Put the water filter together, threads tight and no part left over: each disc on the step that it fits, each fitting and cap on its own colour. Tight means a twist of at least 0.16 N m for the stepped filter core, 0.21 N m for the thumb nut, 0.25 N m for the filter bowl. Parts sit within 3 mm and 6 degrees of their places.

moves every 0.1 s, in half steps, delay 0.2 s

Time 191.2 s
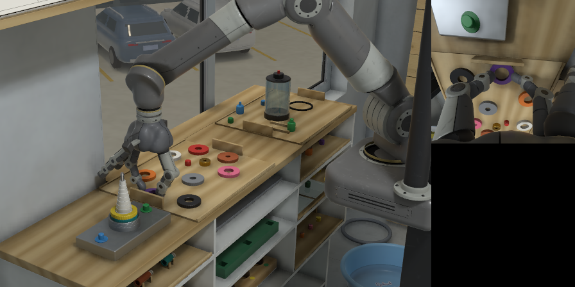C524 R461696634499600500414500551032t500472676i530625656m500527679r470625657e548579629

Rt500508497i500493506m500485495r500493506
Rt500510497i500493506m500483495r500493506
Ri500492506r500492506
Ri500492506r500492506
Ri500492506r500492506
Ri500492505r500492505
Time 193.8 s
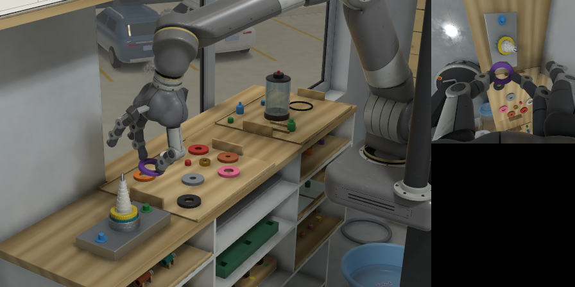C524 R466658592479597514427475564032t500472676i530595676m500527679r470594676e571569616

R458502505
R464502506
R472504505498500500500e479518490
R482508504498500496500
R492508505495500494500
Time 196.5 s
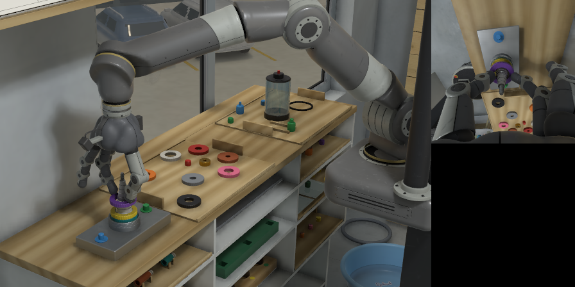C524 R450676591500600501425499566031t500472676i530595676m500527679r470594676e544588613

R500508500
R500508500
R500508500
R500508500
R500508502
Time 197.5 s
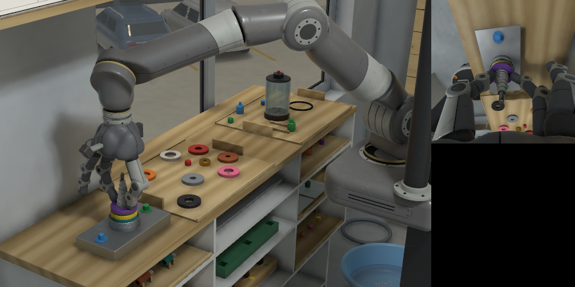C524 R450680590500600501425499566030t500472676i530595676m500526679r470594676e544589612

hold
Rt500509497i500502499m500486495r500502499
Rt500503498i500512494m500494497r500513494
Rt500495500i500517491m500503499r500519490
Rt500492500i500522486m500507499r500523486
Rt500491500i500518487m500508500r500518487
Rt500494500i500513489r500513490
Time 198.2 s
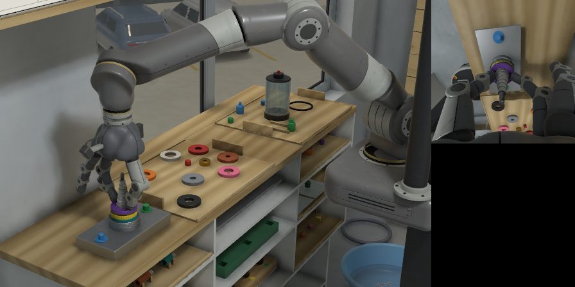C524 R450680590500600501425499566032t500471675i530608669m500527678r470609669e544589612

Rt500498500m500502500
Ri500504497
R500500504i500502499
R505500511
R512498521
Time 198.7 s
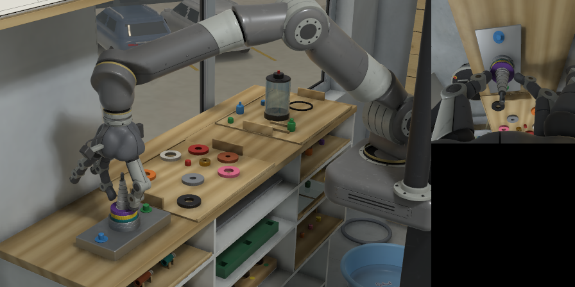C524 R450680590500600501425499566046t500464675i530624657m500534678r470625657e544589612

R520494532
R525492543
R530492555
R534494567498494500500
R539500580498488500500
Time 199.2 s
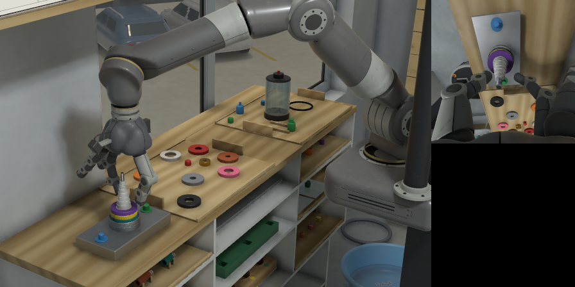C524 R454679597499600501425499566046t500464675i530625657m500534678r470625657e548584616

R542504586500482500500
R537504580502472500500
R533502575502466500500
R531502577500466500500
R531504579500466498500
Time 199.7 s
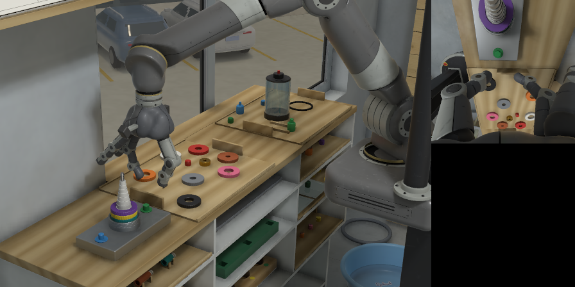C524 R464679619499600500415499553046t500464675i530625657m500534678r470625657e556574627

R531506579500466498500
R529508577500466500500
R527508576502468500500e513490523
R516506573502468500500
R503506566500466498500
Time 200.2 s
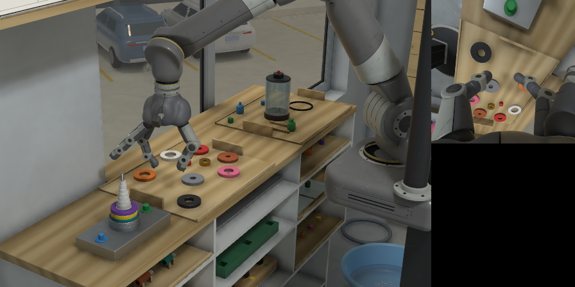C524 R472681640499600499402499522046t500464675i530625657m500534678r470625657e562568637

R495506565500466498500
R495504563502466500500
R495504561502466500500
R491506559500466500500
R487510562500466500500
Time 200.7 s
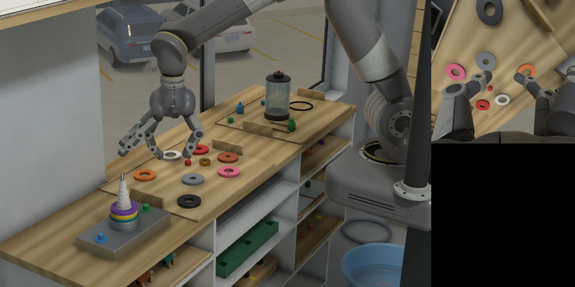C524 R473683659499600499401499489046t500464675i530625657m500534678r470625657e560569644

R489510562500468500500
R491508559500468502500
R492508557500466502500
R494508555500468500500
R496508551500470500500
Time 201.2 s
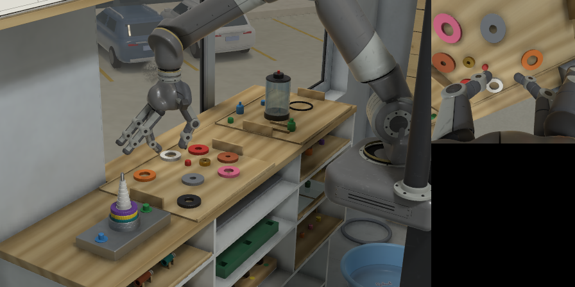C524 R470685677499600499411499454046t500464675i530625657m500534678r470625657e555572654

R497508545502474500500
R498504536502480500500
R497508527500486502500
R496516521500490502500
R500522514500492500500
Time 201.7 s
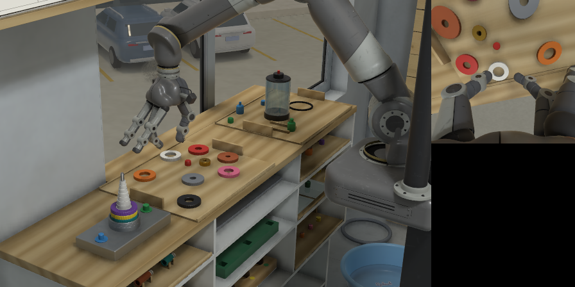C524 R469687689500600499425500434046t500464675i530625657m500534678r470625657e552575659

R501522506
R500518502
R500512500
R500506498
hold
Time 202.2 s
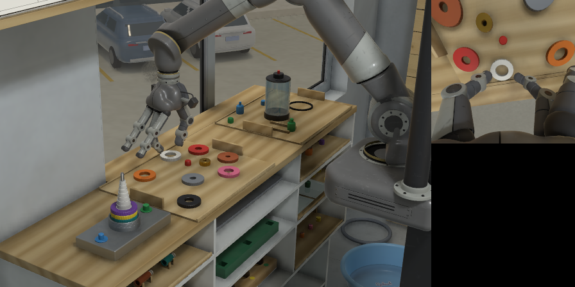C524 R469692692500600499429499430046t500464675i530625657m500534678r470625657e550577662

R500500500
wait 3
R500500500
R500502498
R500504498
R500506498
R500506498
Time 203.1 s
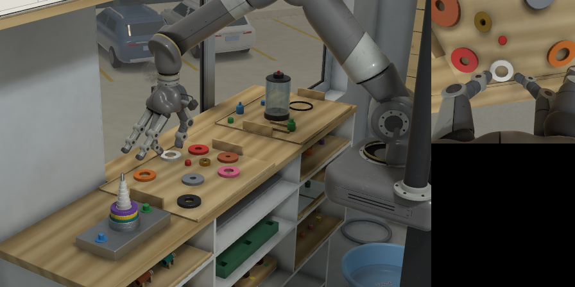C524 R468693692500600499429499430046t500464675i530625657m500534678r470625657e550577662

R500506500
R500508500
R500508500
R500508500
R500506500
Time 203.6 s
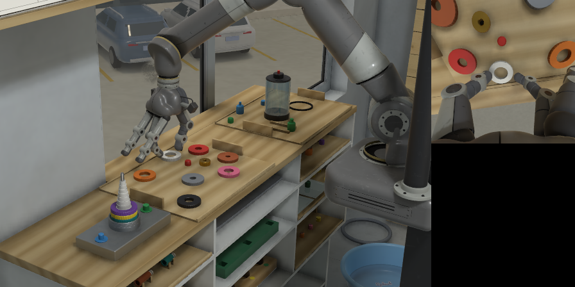C524 R468695691500600499429499430046t500464675i530625657m500534678r470625657e549578662

R500506500
R500500500
hold
Rt500499501
hold
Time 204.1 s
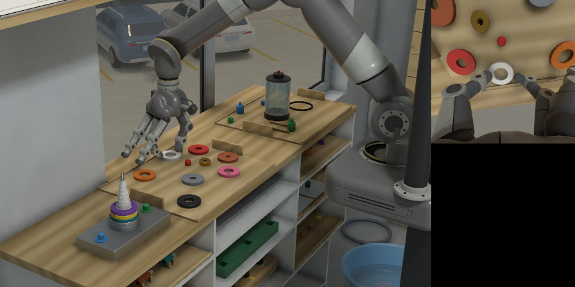C524 R468696691500600499429499430045t500465675i530625657m500534678r470625657e549578662

hold
hold
hold
R500500500t500505500m500496500
hold
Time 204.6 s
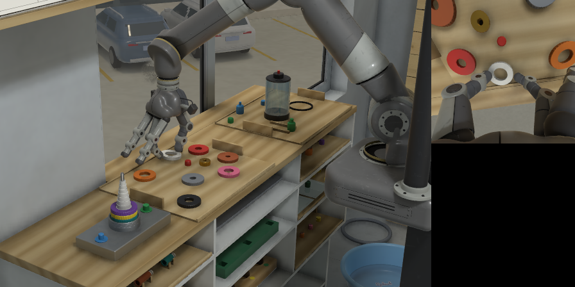C524 R468696691500600499429499430046t500464676i530625657m500534678r470625657e549578662

Rt500505500
R500500498t500505500m500496501
Rt500505500m500496501
Rt500505500m500496500
Rt500505500m500494500
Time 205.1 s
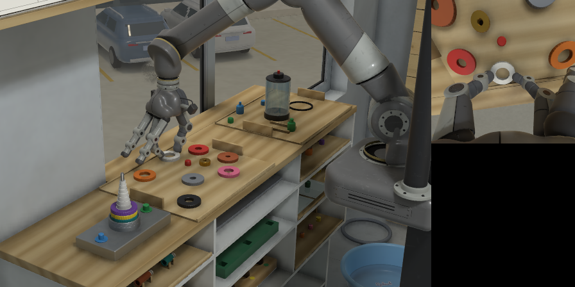C524 R468696691500600499429499430036t500470676i530625657m500529678r470625657e549578662

Rt500505500m500499500
Rt500502500
Rt500504499i500498501m500493498r500499501
Rt500507498i500495505m500487496r500495504
Rt500510496i500493506m500483494r500491508
Ri500492506
Ri500492506r500492506
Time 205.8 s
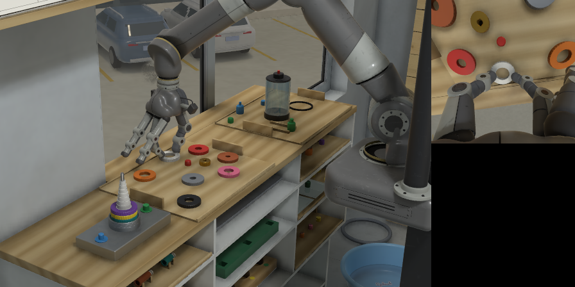C524 R468696691500600499429499430031t500474676i530623658m500528679r470623658e549578662

Ri500492506r500492506
R502496502i500492505r500492506
R504488502i500492505r500492505
R505478491500502500500i500492505r500495503
R505470477502508502500i500492505r500498501
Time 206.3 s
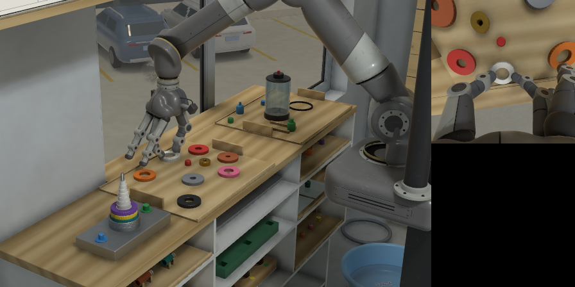C524 R468695691500600499429499430031t500473676i530611668m500527679r470611668e549578662

R506468461502516504500i500492505r500496502
R508472447502524504500
R509474437502528504500
R508472429502532504500r500496502
R506470425501534506500
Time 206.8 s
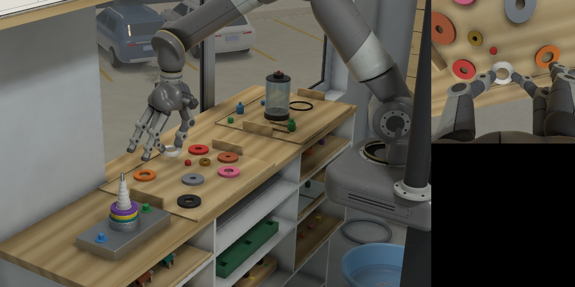C524 R470688683497600501421498439031t500473676i530599675m500527679r470603673e555573656

R506468425501534506500r500496502
R510468424501536506500
R511470422501536506500
R513470422501534506500r500497501
R511468422501534508500
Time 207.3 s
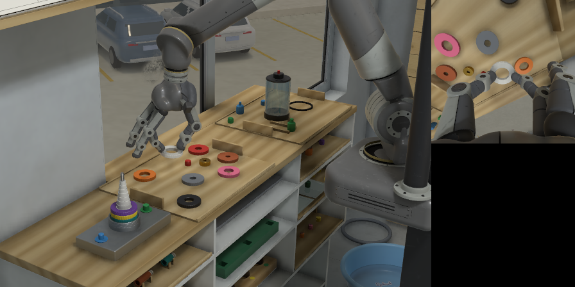C524 R472680663492600504405494468031t500473676i530598675m500527679r470599675e565566646

R511466422499534508500
R509464420499534508500r500498500
R509466420499536508500
R509468420497536508500
R507468421497534508500
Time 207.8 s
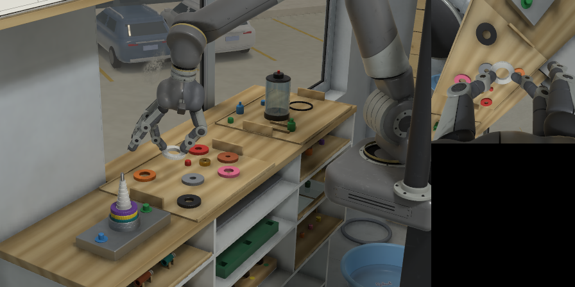C524 R475670641486599508401486501031t500473676i530598675m500527679r470595676e575562640

R503468419497534508500
R494472414497534506500
R482476407497534506500
R471482407497532506500
R466486409495528507500
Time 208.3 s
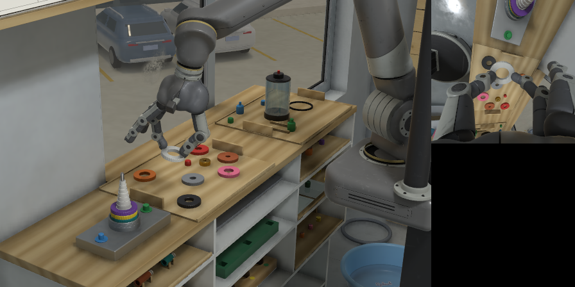C524 R477662618481598511409479535031t500473676i530598675m500527679r470594676e580561634

R463490418495524507500e466522451
R463492426497522506500
R461494440496518504500
R454498463496512502500
R450500483498506502500
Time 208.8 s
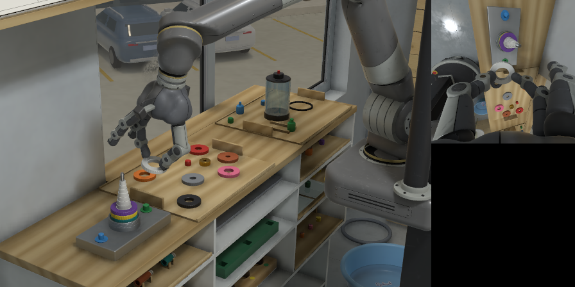C524 R467657592479597513424475560031t500473676i530598675m500527679r470594676e569569620

R453502495
R460502504
R467500508
R476502505498500498500
R488508501495500494500
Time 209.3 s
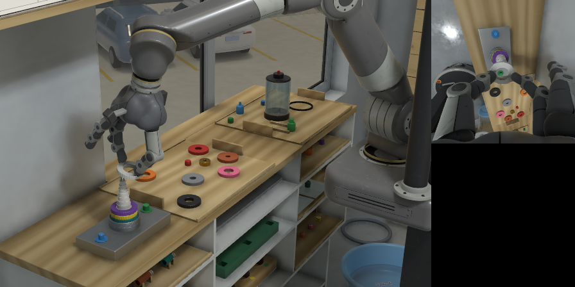C524 R455658589479597513427475564031t500473676i530598675m500527679r470594676e560574616

R496514502493500491500
R496516502491500489500
R496516502491500489500
R496518504490500487500
R496520504492500487500
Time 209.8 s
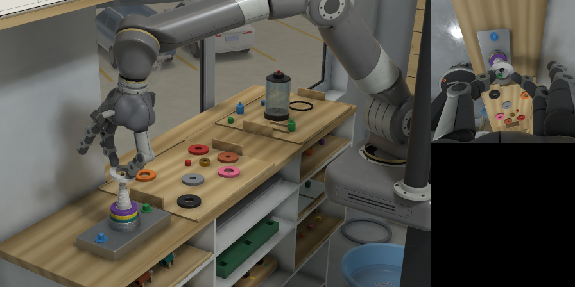C524 R451661590487599508425485565031t500473676i530598675m500527679r470594676e552579617

R496522504492500487500
R498526500493500489500
R498530500495500492500
R498530500498500496500
R500526502
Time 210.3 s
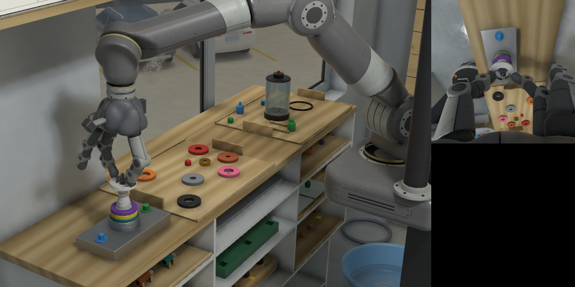C524 R451667590498600501424497565031t500473676i530598675m500527679r470594676e546584618

R500518502
R500512500
R500508500
hold
hold
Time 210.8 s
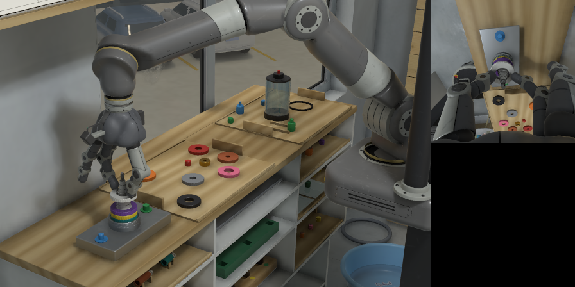C524 R450673590499600501424499565031t500473676i530598675m500527679r470594676e544586618

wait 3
R500500500
R498504500
R498506500
R500508500
R502510498
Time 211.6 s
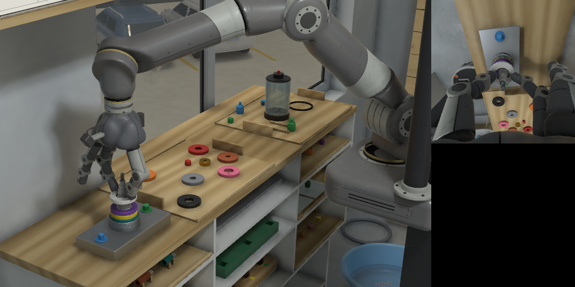C524 R450674590499600501424499565031t500473676i530598675m500527679r470594676e544586618

R502510498
R500510500
R500510500
R500510502
R502498500
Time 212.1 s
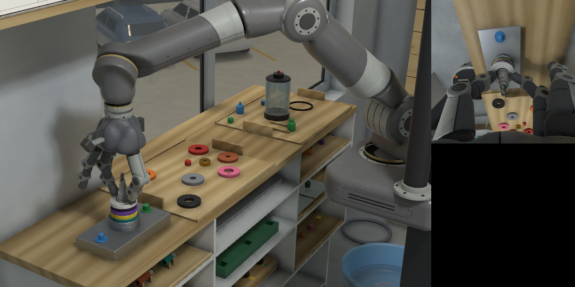C524 R450677590499600501424499565031t500473676i530598675m500527679r470594676e543587618

R502498500
hold
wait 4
R498500500
hold
R498502500
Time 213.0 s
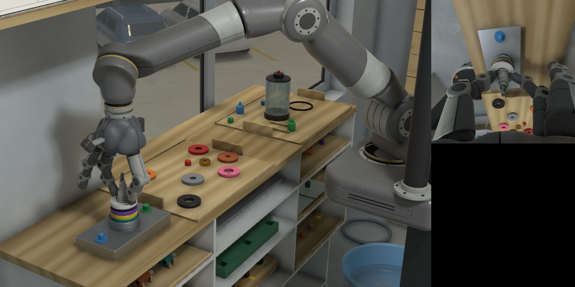C524 R450677590499600500424499565031t500473676i530598675m500527678r470594676e543587618

R498504500
R498506500
R500500500
hold
hold
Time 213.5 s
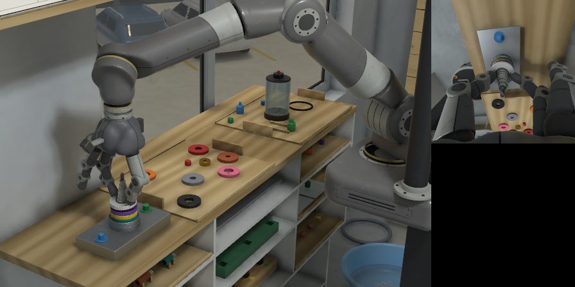C524 R450677590499600501424499565031t500473676i530598675m500527678r470594676e543587618

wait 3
R498500500t500510497i500500499m500484495r500501500
Rt500505498i500508495m500490497r500509496
Rt500497499i500516490m500500499r500522488
Rt500492500i500516490m500506500r500522487
Rt500491500i500516489m500508500r500516489
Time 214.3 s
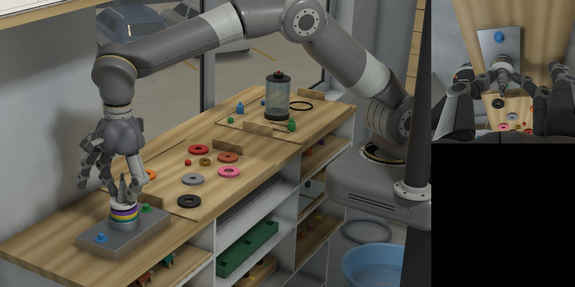C524 R450677590499600501424499565031t500473676i530602673m500527678r470599674e543587618

Ri500513490r500512490
Rt500497500i500510492m500503500
hold
Rr500503498
hold
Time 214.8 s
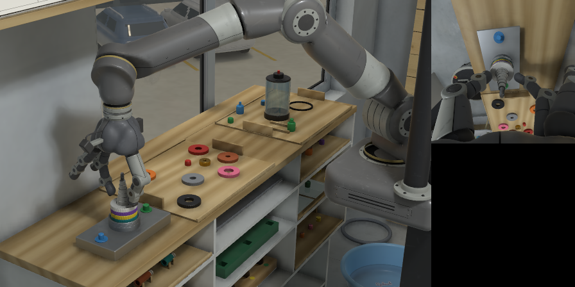C524 R450677590499600500424499565046t500464676i530623658m500534678r470623658e543587618

hold
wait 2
R502500502
R505498509500502500500
R510496517
R519498530500504500500
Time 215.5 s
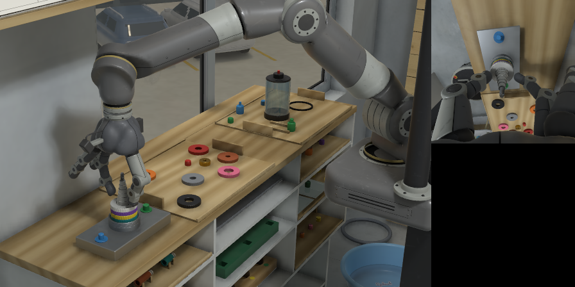C524 R450677590499600500424499565046t500464676i530624657m500534678r470625657e543587618

R527498543500508500500
R535496557500512500500
R540496568500514500500
R539500578500522500500
R538506584500530500500
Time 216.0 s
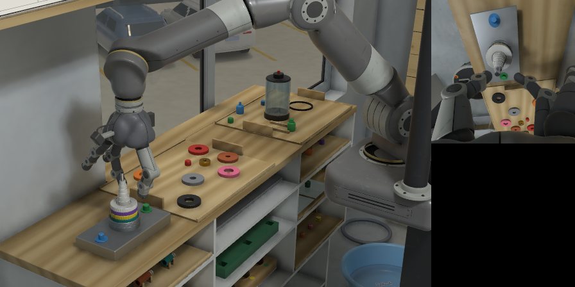C524 R456676600499600500429499570046t500464676i530624657m500534678r470625657e549580622

R533508583500534498500
R531504575500536498500
R526502568500536500500
R521502566500536500500
R520504568500536500500
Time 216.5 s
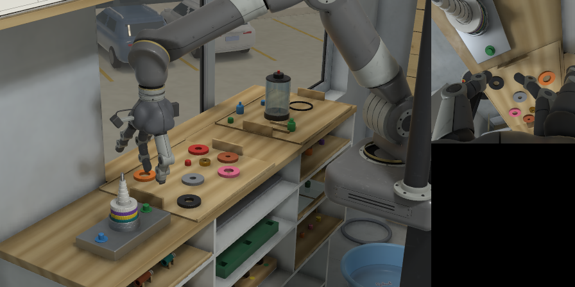C524 R466678625499600500454500589046t500464676i530624657m500534678r470625657e559571631

R520508570502536500500
R520506570502536498500
R516506569500534498500
R503512566500534500500
R487518566500532500500
